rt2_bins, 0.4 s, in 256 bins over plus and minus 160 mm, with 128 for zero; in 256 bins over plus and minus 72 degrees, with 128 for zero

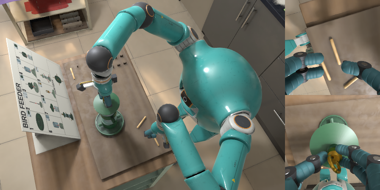R 530 -31 260, 0 1 -100, -1 -100 -1, 13, tips 0 -15 144, 12 13 145, -12 16 146. L 360 126 85, 0 0 -100, 95 -30 0, 24, tips 0 21 130, 12 -20 130, -12 -20 131. Base. Camera 597 357 1019, -23 -41 -88, -93 37 7

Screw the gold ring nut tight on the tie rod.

0 128 128 128 127 128 106 255 128 128 128 128 128 128 128 127 128 128 128 128 128 128 128 206 128 128 128 128 128 128 128 128 128 128 128 128
